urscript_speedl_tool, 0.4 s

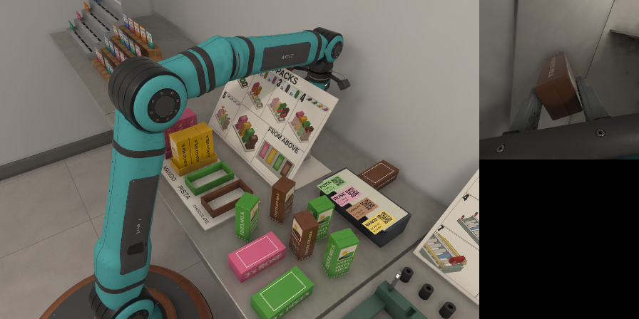R 238 594 940, 0 100 0, -50 0 -87, 45. Base. Camera 694, 0 64 77, 100 0 0

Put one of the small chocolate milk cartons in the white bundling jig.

speedl(in_tool([-0.001, 0.001, 0.001, 0.00, 0.00, 0.00]), a=5)
rq_move(169)
set_base([0.000, 0.000, 0.000])
